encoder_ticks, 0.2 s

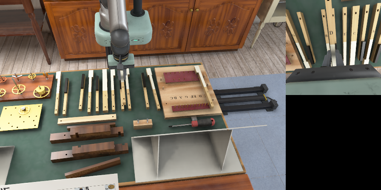R joints -4 24 -1 123 1 33 2, 456 22 92, 0 0 -100, 0 -100 0, 12. Torso joints 495. Base. Camera 1243 6 891, -64 9 -76, 12 99 2
2000,2322,2032,3447,2058,2426,2075,12,495,0,0,2048

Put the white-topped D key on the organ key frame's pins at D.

1929,2335,2039,3424,2057,2437,2151,0,495,0,0,2048
